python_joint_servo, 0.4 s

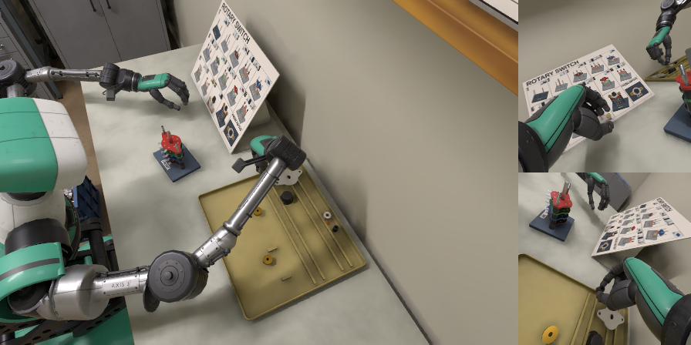R joints 127 29 -78 53 121 -87 -54, 683 -115 88, 1 5 -100, 10 99 5, 2, tips 15 34 124, 16 59 125, 6 44 67, -10 41 60, -21 40 54. L joints 112 98 -78 134 76 -21 34, 570 224 78, 50 -43 -75, -75 22 -63, 20, tips 15 -30 124, 21 -64 125, 4 -65 125, -12 -65 122, -27 -67 109. Torso joints 48. Base. Camera 432 -577 806, 27 51 -82, 89 -45 2
right.servo_j([2.215, 0.500, -1.367, 0.933, 2.117, -1.516, -0.937])
right.gripper.move(0.002)
right.move_thumb(0.015, 0.034, 0.124)
right.move_index(0.016, 0.059, 0.125)
right.move_middle(0.006, 0.044, 0.067)
right.move_ring(-0.010, 0.041, 0.060)
right.move_little(-0.021, 0.040, 0.054)
left.servo_j([1.963, 1.703, -1.355, 2.334, 1.322, -0.361, 0.595])
left.gripper.move(0.020)
left.move_thumb(0.015, -0.030, 0.124)
left.move_index(0.021, -0.064, 0.125)
left.move_middle(0.004, -0.065, 0.125)
left.move_ring(-0.012, -0.065, 0.122)
left.move_little(-0.027, -0.067, 0.109)
torso.move(0.048)
base.move(0.000, 0.000, 0.000)

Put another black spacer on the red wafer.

right.servo_j([2.322, 0.565, -1.385, 1.231, 2.078, -1.388, -0.537])
right.gripper.move(0.000)
right.move_thumb(0.015, 0.040, 0.123)
right.move_index(0.016, 0.054, 0.124)
right.move_little(-0.021, 0.040, 0.053)
left.servo_j([1.963, 1.702, -1.355, 2.334, 1.323, -0.361, 0.595])
left.move_thumb(0.015, -0.029, 0.124)
left.move_middle(0.004, -0.064, 0.125)
